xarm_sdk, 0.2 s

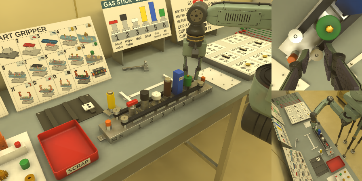R 616 -169 76, 0 0 -100, 73 69 0, 28. Base. Camera 96 460 526, 69 -47 -55, -58 -81 -4
arm.set_servo_cartesian([616.0, -169.2, 76.4, -179.9, 0.0, 133.5])
arm.set_gripper_position(201)
base.move(0.0, 0.0, 0.0)

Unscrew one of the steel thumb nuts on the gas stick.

arm.set_servo_cartesian([616.0, -169.2, 76.4, -179.9, 0.0, 104.0])
base.move(-0.1, -0.1, 0.0)
